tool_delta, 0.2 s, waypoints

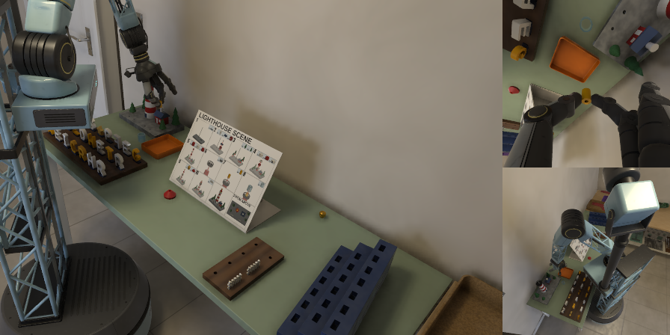R -333 737 1633, 34 94 -5, 24 -3 97, 13, tips 0 -19 176, 30 103 173, 0 17 178, -30 95 176. Base. Camera 951, 4 54 84, 100 -8 0

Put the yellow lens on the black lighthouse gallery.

R517546456496501490487t500506498i500505497m500491497r500500500 B500500500
